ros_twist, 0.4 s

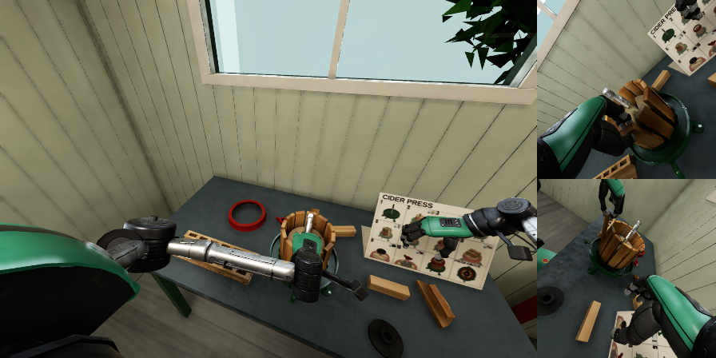R 563 -266 271, 0 0 -100, 13 99 0, 65, tips 15 6 124, 21 87 126, 4 87 126, -13 87 122, -27 89 109. L 408 51 262, 21 13 -97, -97 -4 -22, 9, tips 15 -34 124, 24 -57 125, 5 -57 125, -10 -43 56, -22 -41 51. Base. Camera 82 34 770, 75 32 -58, 39 -92 0

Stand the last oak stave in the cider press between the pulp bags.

right_twist: {linear: {x: 0.000, y: 0.000, z: 0.000}, angular: {x: 0.00, y: 0.00, z: 0.00}}
right_gripper: {position: 0.065}
right_thumb: {thumb_x: 0.000, thumb_y: 0.000, thumb_z: 0.000}
right_index: {index_x: 0.000, index_y: 0.000, index_z: 0.000}
right_middle: {middle_x: 0.000, middle_y: 0.000, middle_z: 0.000}
right_ring: {ring_x: 0.000, ring_y: 0.000, ring_z: 0.000}
right_little: {little_x: 0.000, little_y: 0.000, little_z: 0.000}
left_twist: {linear: {x: 0.006, y: 0.002, z: -0.021}, angular: {x: 0.00, y: 0.00, z: 0.00}}
left_gripper: {position: 0.000}
left_thumb: {thumb_x: 0.000, thumb_y: 0.000, thumb_z: 0.000}
left_index: {index_x: 0.000, index_y: 0.000, index_z: 0.000}
left_middle: {middle_x: 0.000, middle_y: 0.000, middle_z: 0.000}
left_ring: {ring_x: 0.000, ring_y: 0.000, ring_z: 0.000}
left_little: {little_x: 0.000, little_y: 0.000, little_z: 0.000}
cmd_vel: {linear: {x: 0.000, y: 0.000}, angular: {z: 0.000}}
